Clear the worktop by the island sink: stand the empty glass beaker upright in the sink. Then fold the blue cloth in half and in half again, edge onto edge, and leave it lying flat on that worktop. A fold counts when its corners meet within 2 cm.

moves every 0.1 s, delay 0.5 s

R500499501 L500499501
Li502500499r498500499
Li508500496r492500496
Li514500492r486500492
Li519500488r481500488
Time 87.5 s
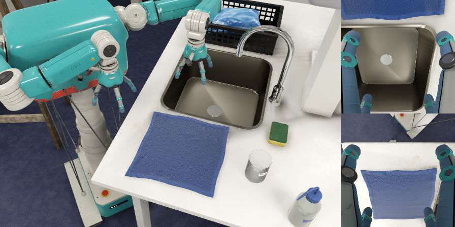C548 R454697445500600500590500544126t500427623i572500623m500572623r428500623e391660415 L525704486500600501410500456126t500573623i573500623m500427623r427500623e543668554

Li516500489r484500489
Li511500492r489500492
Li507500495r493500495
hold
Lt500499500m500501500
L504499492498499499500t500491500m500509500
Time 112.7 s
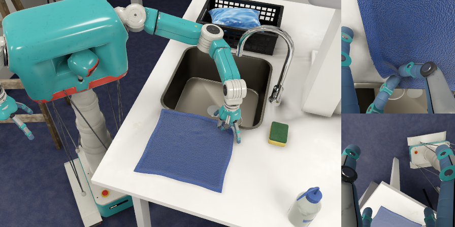C548 R382690403500600500547500588126t500427623i572500623m500572623r428500623e314657405 L560754457499600500412500453002t500510619i579500620m500495616r419500619e543696526

Li499500500m500513493
Lt500490494i500500499
Lt500489494m500513492
Li500500499
L500499500
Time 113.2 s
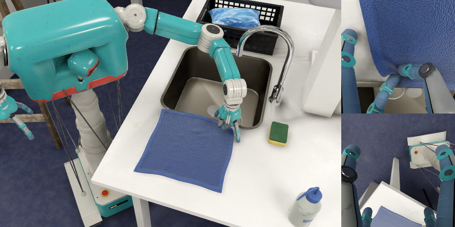C548 R382690403500600500547500588126t500427623i572500623m500572623r428500623e314657405 L560754457499600500412499453001t500509621i575500622m500494619r424500622e543695526

L500497501i500500501
L499495501
L499492501
L498488501
L495479502m500514491
L490469502
L484464504
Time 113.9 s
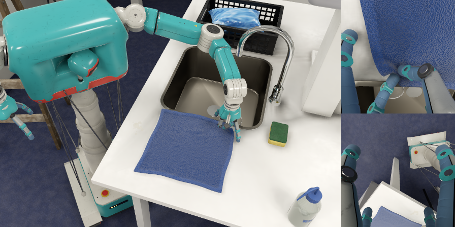C548 R382690403500600500547500588126t500427623i572500623m500572623r428500623e314657405 L560753457499600500412500453001t500509621i576500622m500494620r424500622e543695527

L477464507
L472468509
L469471510
L466475511
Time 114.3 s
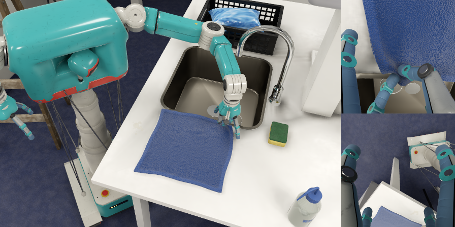C548 R382690403500600500547500588126t500427623i572500623m500572623r428500623e314657405 L558745457499600500412500453001t500509621i576500622m500494620r424500622e544691528

L464479512
L462483513
L461487514
L464490513
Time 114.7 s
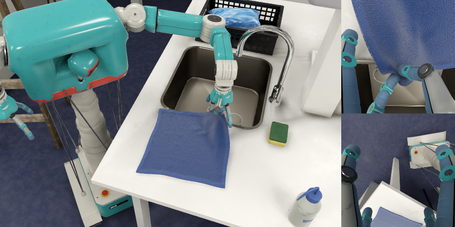C548 R382690403500600500547500588126t500427623i572500623m500572623r428500623e314657405 L546731460500600500412500453001t500509621i576500622m500494620r424500622e545685532

L470492511
L481495507
L492497503
hold
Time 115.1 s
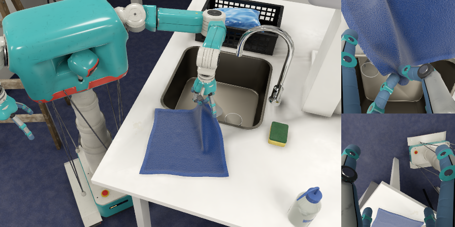C548 R382690403500600500547500588126t500427623i572500623m500572623r428500623e314657405 L530724465500600500412500452001t500509621i576500622m500494620r424500622e545682535

hold
hold
L500499501
L498499502
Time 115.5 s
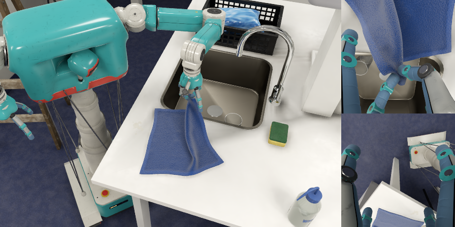C548 R382690403500600500547500588126t500427623i572500623m500572623r428500623e314657405 L521722468499600500412499452001t500509621i576500622m500494620r424500622e545682535

L493499506500496500500
L486501511500492499500
L478505514500490499500
L473509514500490500500
L472516511
L474522507500498501500
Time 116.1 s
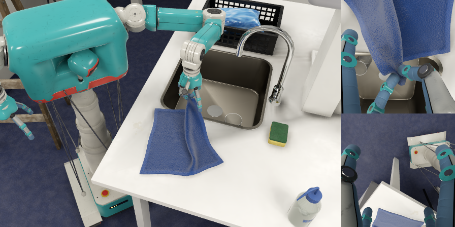C548 R382690403500600500547500588126t500427623i572500623m500572623r428500623e314657405 L521722468499600500412499452001t500509621i576500622m500494620r424500622e545682535

L476526505
L479528504
L482530504
L485530504
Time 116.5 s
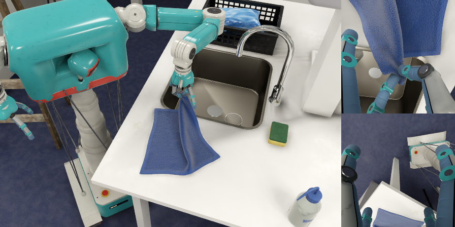C548 R382690403500600500547500588126t500427623i572500623m500572623r428500623e314657405 L511725474500600500420500440001t500509621i576500622m500494620r424500622e545683536

L489526503
L492519502
L496509501
L498502501
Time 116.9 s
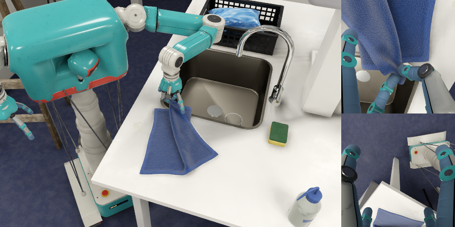C548 R382690403500600500547500588126t500427623i572500623m500572623r428500623e314657405 L501737476499600500420500440001t500509621i576500622m500494620r424500622e544692533

hold
hold
Lt500490494i501500499m500513492
Lt500498497i507500496m500503497r493500496
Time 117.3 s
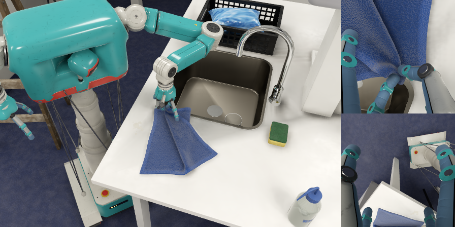C548 R382690403500600500547500588126t500427623i572500623m500572623r428500623e314657405 L497748477499600500420499440001t500509621i576500622m500494620r424500622e543698532

Lt500511501i515500491m500488502r484500491
Lt500517502i515500491m500480504r484500490
Lt500518502i513500491m500478504
Lt500510501i509500493m500486502r494500495
Li506500495m500494501r494500495
Lr492500493
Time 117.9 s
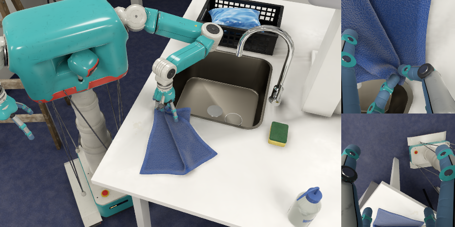C548 R382690403500600500547500588126t500427623i572500623m500572623r428500623e314657405 L497748477499600500420499440002t500510621i579500621m500494619r422500621e543698532

L500495501r494500495
L500485501500500499500r497500497
L502476497500501499500
L509474487500506500500
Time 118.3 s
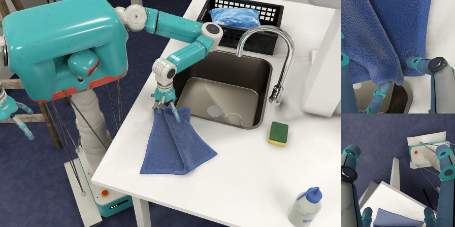C548 R382690403500600500547500588126t500427623i572500623m500572623r428500623e314657405 L497748477499600500420499440040t500527623i594500611m500474623r410500614e543698532

L518478477500511500500
L526489469500514500500
L531498463500517500500
L533502461500518500500
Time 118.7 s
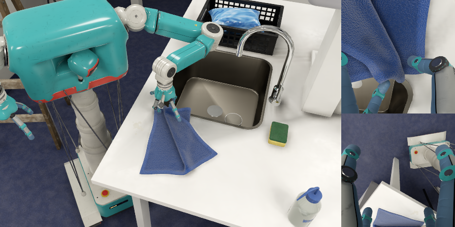C548 R382690403500600500547500588126t500427623i572500623m500572623r428500623e314657405 L497746477499600500420500440041t500527623i596500609m500473623r404500609e543696532

L533503461500518500500
L532502462499518500500
L532502462499519499500
L532502462499519499500
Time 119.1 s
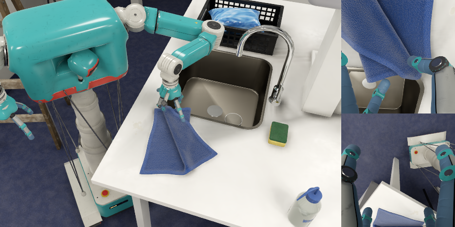C548 R382690403500600500547500588126t500427623i572500623m500572623r428500623e314657405 L504738468500600500413500452041t500527623i596500609m500473623r403500608e544692527

L532504462500517500500
L530509464500514500500
L527513469499510500500
L520514478499505499500
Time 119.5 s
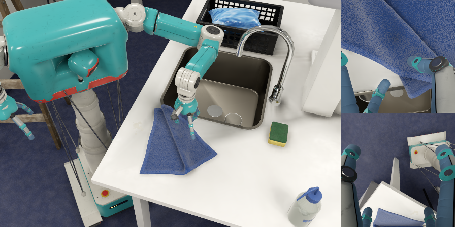C548 R382690403500600500547500588126t500427623i572500623m500572623r428500623e314657405 L520739449499600500402499480041t500527623i596500609m500473623r403500608e541692516

L512512486
L505506494
hold
hold
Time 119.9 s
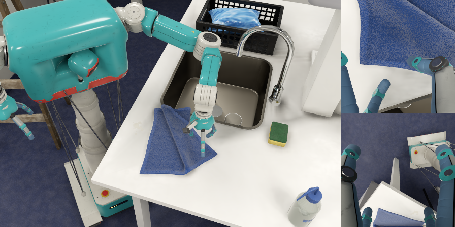C548 R382690403500600500547500588126t500427623i572500623m500572623r428500623e314657405 L534743433499600501400499503041t500527623i596500609m500473623r403500608e536692503

hold
L500503501500501500500
L501508500500503500500
L502511500500504500500
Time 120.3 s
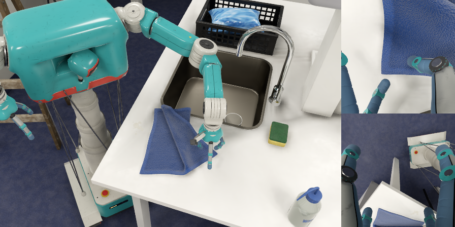C548 R382690403500600500547500588126t500427623i572500623m500572623r428500623e314657405 L539747427500600500400499505041t500527623i596500609m500473623r403500608e534693499

L502511500500503500500
L501508500500502500500
L500504501
L499502501
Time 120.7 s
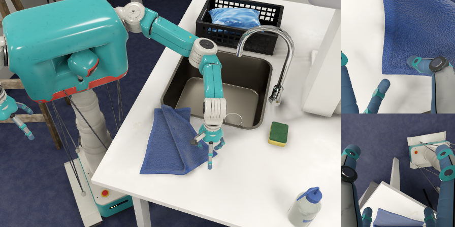C548 R382690403500600500547500588126t500427623i572500623m500572623r428500623e314657405 L539748427500600500400500506041t500527623i596500609m500473623r403500608e534693499

L499502501
hold
L499502501
hold
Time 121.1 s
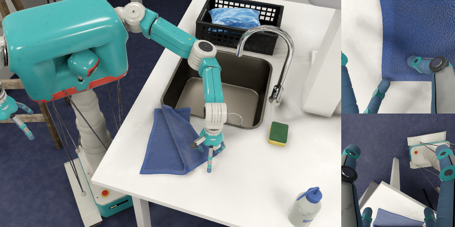C548 R382690403500600500547500588126t500427623i572500623m500572623r428500623e314657405 L540753427500600501401500511040t500527623i596500609m500473623r403500608e533696498

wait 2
Lt500496500m500505500
hold
Lt500496500
L500501501t500496500m500504500
Lt500496500m500504500
Lt500496500
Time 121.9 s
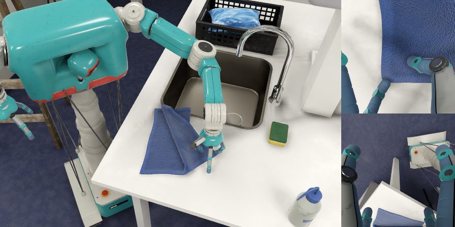C548 R382690403500600500547500588126t500427623i572500623m500572623r428500623e314657405 L540753427500600500401500511040t500527623i596500609m500473623r403500608e533696498

Lt500496501m500504501
Lt500496501
Lt500496500m500504500
Lt500495500m500505500
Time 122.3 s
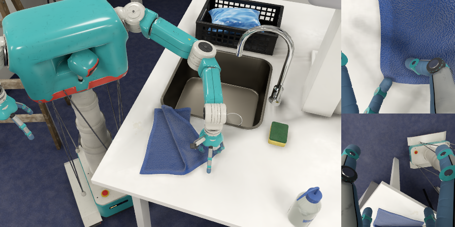C548 R382690403500600500547500588126t500427623i572500623m500572623r428500623e314657405 L540754427500600500401500511031t500522623i596500609m500478623r403500608e533696498

Lt500495500m500505500
Lt500495500
Lt500495500m500504500
Lt500495500m500504500
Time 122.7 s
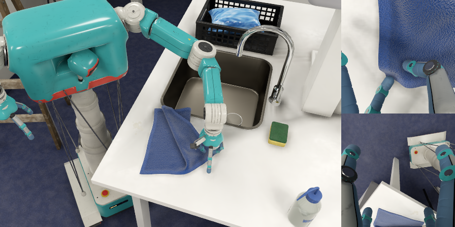C548 R382690403500600500547500588126t500427623i572500623m500572623r428500623e314657405 L540753427500600500401500511021t500517623i596500609m500483623r403500608e533696498

Lt500495500m500504500
Lt500495500m500504500
Lt500498500m500505500
Lt500497498m500504498
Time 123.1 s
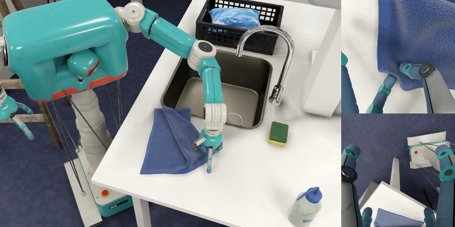C548 R382690403500600500547500588126t500427623i572500623m500572623r428500623e314657405 L540753427500600500401500511010t500511623i596500609m500488623r403500608e533696498

Lt500491495i499500501m500513493r503500503
Lt500485491i496500503m500520487r505500504
L499501501t500483489i494500505m500523485r505500504
Lt500483490r505500504
